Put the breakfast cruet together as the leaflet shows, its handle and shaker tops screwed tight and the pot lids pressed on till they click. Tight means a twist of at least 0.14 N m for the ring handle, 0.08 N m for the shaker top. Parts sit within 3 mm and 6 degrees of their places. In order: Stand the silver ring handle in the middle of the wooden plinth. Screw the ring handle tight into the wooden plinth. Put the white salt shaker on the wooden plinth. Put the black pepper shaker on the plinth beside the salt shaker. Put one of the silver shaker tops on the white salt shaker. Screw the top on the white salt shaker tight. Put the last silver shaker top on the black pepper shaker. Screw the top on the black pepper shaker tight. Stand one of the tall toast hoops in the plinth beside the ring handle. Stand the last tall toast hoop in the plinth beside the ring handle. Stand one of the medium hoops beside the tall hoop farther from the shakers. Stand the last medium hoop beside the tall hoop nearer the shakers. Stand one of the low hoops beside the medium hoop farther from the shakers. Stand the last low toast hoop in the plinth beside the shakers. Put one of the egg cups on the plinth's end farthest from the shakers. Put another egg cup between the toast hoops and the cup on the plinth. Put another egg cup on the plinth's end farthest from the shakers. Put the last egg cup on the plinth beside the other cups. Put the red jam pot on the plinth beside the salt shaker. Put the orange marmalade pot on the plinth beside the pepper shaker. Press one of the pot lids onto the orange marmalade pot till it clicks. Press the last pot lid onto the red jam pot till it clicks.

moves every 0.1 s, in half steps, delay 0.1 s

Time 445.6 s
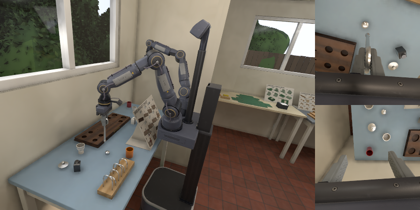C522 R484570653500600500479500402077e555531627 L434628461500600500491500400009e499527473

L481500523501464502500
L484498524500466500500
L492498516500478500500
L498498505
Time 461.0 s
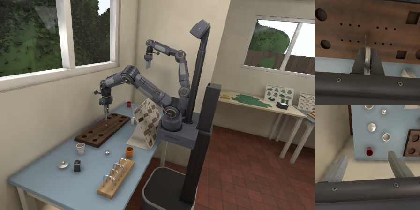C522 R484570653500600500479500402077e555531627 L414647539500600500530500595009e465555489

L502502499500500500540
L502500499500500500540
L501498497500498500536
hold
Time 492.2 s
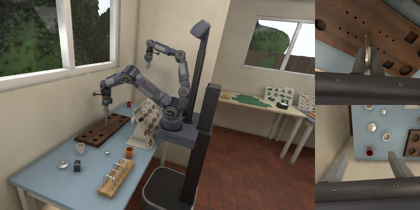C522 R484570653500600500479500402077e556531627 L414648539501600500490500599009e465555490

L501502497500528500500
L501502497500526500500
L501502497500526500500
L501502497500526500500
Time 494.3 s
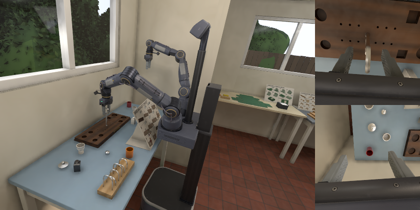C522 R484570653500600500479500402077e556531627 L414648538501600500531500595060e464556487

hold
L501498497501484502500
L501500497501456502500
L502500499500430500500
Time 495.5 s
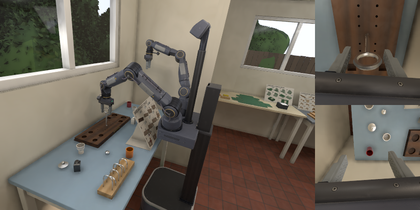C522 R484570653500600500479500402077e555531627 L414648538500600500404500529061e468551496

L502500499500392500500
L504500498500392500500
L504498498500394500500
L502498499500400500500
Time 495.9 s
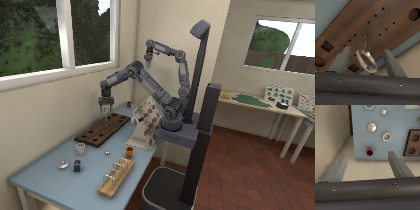C522 R484570653500600500479500402077e555531627 L414648539500600500414500450061e470549502

L502498499500406500500
L501498497500426500500
L501498497500448500500
L501498497500468500500
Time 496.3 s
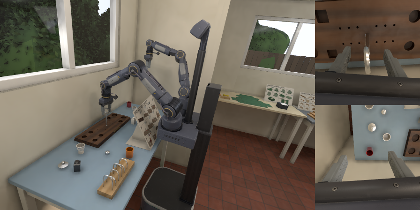C522 R484570653500600500479500402077e555531627 L414648539500600500460500408061e473547507

hold
hold
L502498499500500500460
L502498499500500500460
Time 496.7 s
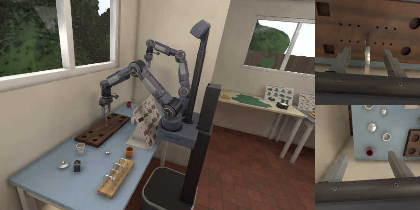C522 R484570653500600500479500402077e555531627 L414648539500600500469500405061e473547508

L502498499500502500460
L503500497500502500460
L503500497500500500461
hold
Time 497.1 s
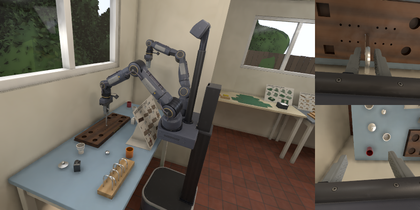C522 R484570653500600500479500402077e555531627 L414648539500600500469500405020e473547508

hold
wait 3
L501498497500502500500
L501500497500510500500
L501500497500516500500
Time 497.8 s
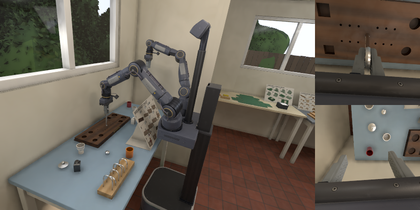C522 R484570653500600500479500402077e556531627 L414648539500600500468500405009e473547508

L501502497500520500500
L501502497500522500500
L501504497500522500500
L501502497500520500500
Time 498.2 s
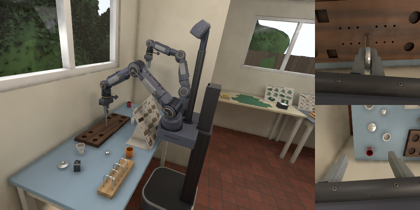C522 R484570653500600500479500402077e555531627 L414648539500600500455500411009e472547507

L501502497500520500500
L501502497500520500500
L501502497500520500500
L501502497500522500500
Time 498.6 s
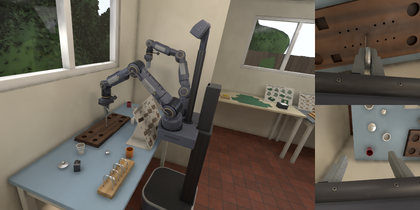C522 R484570653500600500479500402077e555531627 L414648539500600500442500418009e472548505

L501504497500522500500
L501502497500520500500
L501502497500520500500
L501502497500522500500
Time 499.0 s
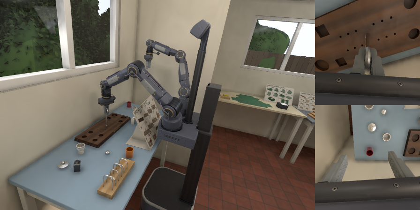C522 R484570653500600500479500402077e555531627 L414648539500600500430500428009e471548504

L501504497500522500500
L501502497500520500500
L502502499500520500500
L502502499500522500500
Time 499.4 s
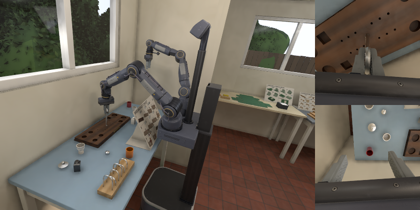C522 R484570653500600500479500402077e555531627 L414648539500600500420500440009e471548503

L501504497500522500500
L501502497500520500500
L501502497500520500500
L502502499500520500500
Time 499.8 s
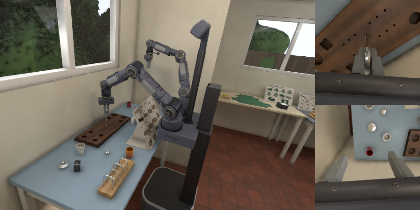C522 R484570653500600500479500402077e555531627 L414648539500600500411500454009e470549502

L502504499500520500500
L502502499500522500500
L502502499500522500500
L502504499500520500500
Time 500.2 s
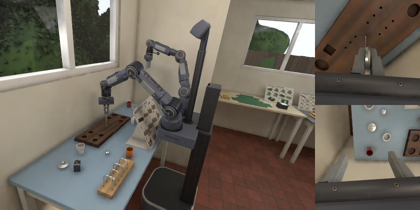C522 R484570653500600500479500402077e555531627 L414648539500600500405500468009e470549501

L502502499500520500500
L502502499500522500500
L502502499502522499500
L502504499502520499500
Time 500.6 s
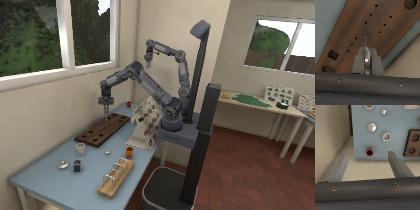C522 R484570653500600500479500402077e555531627 L414648539500600500401500483009e469549500

L502502499500520500500
L502502499500522500500
L502504499500522500500
L502504499500520500500
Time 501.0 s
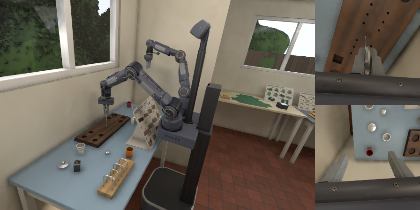C522 R484570653500600500479500402077e555531627 L414648539500600500400500499009e469550499

L502502499500520500500
L502502499500522500500
L502502499500522500500
L502504499500520500500
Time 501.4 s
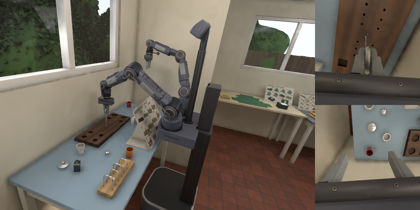C522 R484570653500600500479500402077e555531627 L414648539500600500401500515009e469550498

L502502499500520500500
L502502499500520500500
L502504499500522500500
L502504499500522500500
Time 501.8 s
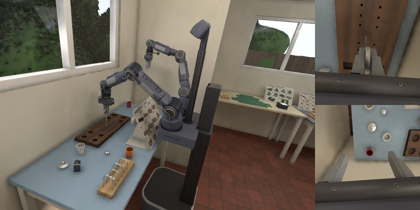C522 R484570653500600500479500402077e555531627 L414648539500600500405500530009e468551497

L502502499500520500500
L502502499500520500500
L502502499500522500500
L502502499500520500500
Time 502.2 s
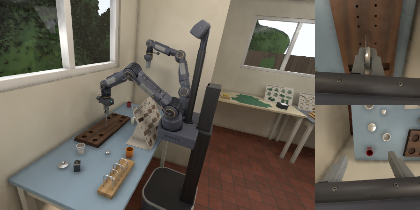C522 R484570653500600500479500402077e555531627 L414648539500600500410500544009e468551496

L502504499500520500500
L502504499500520500500
hold
L502504499500504500500
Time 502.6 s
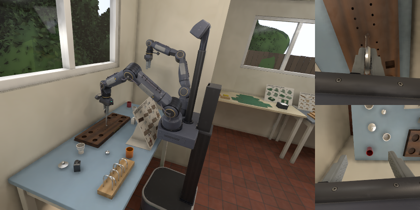C522 R484570653500600500479500402077e555531627 L414648539500600500418500557009e467552495

hold
hold
L502502499500502500500
L504502498500510500500
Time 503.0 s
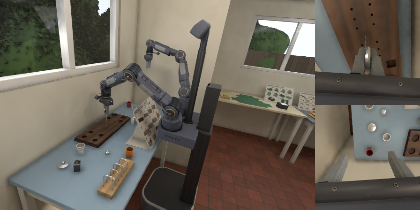C522 R484570653500600500479500402077e555531627 L414648539500600500419500559009e467552495

L504502498500516500500
L504504498500520500500
L504502498500522500500
L502502499500522500500
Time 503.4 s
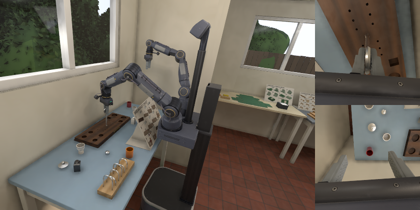C522 R484570653500600500479500402077e555531627 L414648539500600500426500567009e467552494

L502504499500520500500
L504504498500520500500
L504502498500520500500
L504502498500520500500
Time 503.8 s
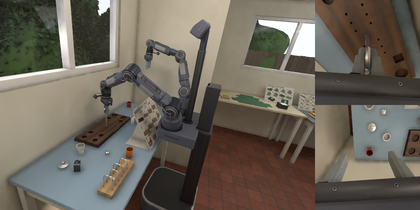C522 R484570653500600500479500402077e555531627 L414648539500600500437500578009e467553493

L504502498500522500500
L504502498500522500500
L504502498500520500500
L504502498500520500500
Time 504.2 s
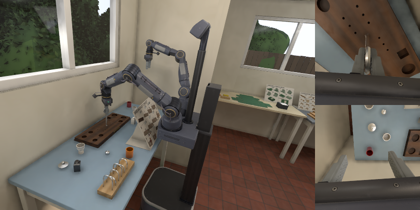C522 R484570653500600500479500402077e555531627 L414648539500600500450500587009e466553492

L504504498499522498500
L504502498499522498500
L504502498500520500500
L504502498500520500500
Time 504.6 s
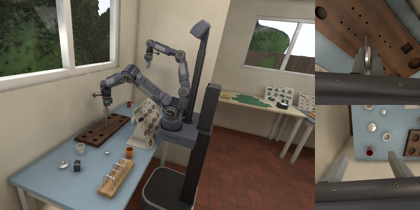C522 R484570653500600500479500402077e555531627 L414648539500600500465500594009e466554491

L504504498499522498500
L504502498499520498500
L504502498500520500500
L504502498500520500500
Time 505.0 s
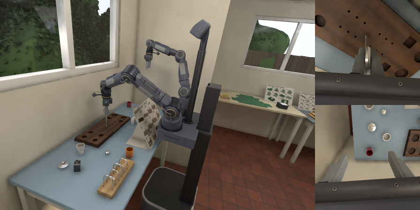C522 R484570653500600500479500402077e555531627 L414648539500600500479500598009e465554490

L504502498499522498500
L504502498499522498500
L504502498500520500500
L504504498500520500500
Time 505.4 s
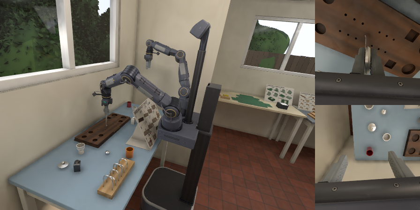C522 R484570653500600500479500402077e555531627 L414648539500600500495500600009e465555489

L504502498499522498500
L504502498499522498500
L503502497500520500500
L503504497500522500500
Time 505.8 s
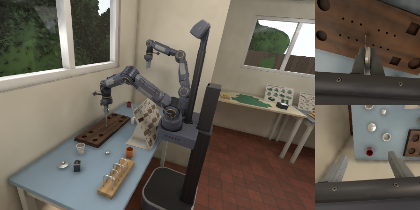C522 R484570653500600500479500402077e555531627 L414648539500600500511500599009e465556489

L503504497500522500500
L504502498499520498500
L504502498499518498500
L503502497500512500500
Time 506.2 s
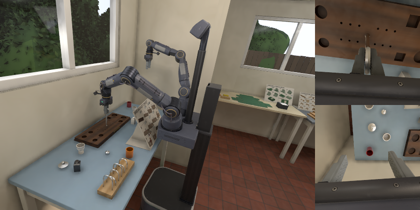C522 R484570653500600500479500402077e555531627 L414648539500600500526500597009e464556488

hold
hold
L502498499
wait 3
L501498497500500500540
L501498497500500500540
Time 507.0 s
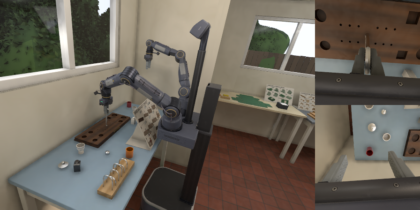C522 R484570653500600500479500402077e555531627 L414648539500600500531500595009e464557487

L502498499500500500540
L502498499500500500540
L502500499500500500530
hold
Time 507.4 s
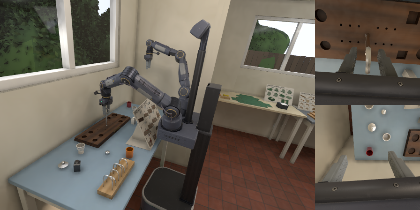C522 R484570653500600500479500402077e555531627 L414648538500600500531500595046e464557487

hold
hold
L502498499500496500500
L504500498500476500500
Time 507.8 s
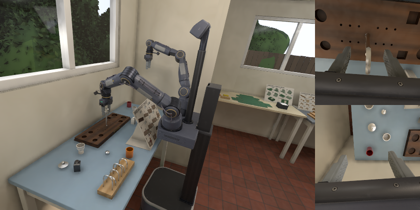C522 R484570653500600500479500402077e555531627 L414648538500600500531500595062e464557487

L504502498500450500500
L502500499500424500500
L502498499500406500500
L502498499500398500500
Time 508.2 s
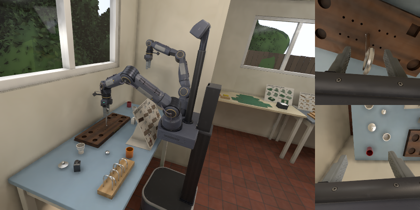C522 R484570653500600500479500402077e555531627 L414649538500600500496500600062e465555489

L503498501500396500500
L502498499500394500500
L501498497500394500500
L502498499500392500500
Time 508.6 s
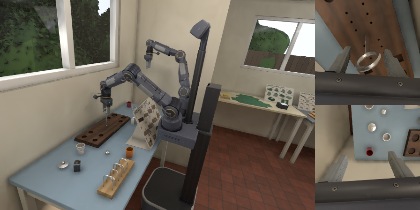C522 R484570653500600500479500402077e555531627 L414648539501600500426500567062e467552494

L502496499500392500500
L502498499500390500500
L502500499500394500500
L502500499500394500500
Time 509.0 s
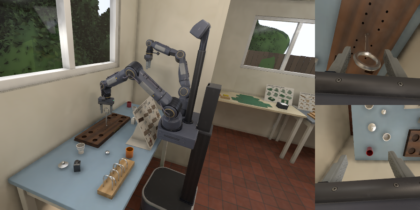C522 R484570653500600500479500402077e555531627 L414648539500600501400500491062e469550499

L501498497500392500500
L501498497500392500500
L502500499500392500500
L502500499500392500500
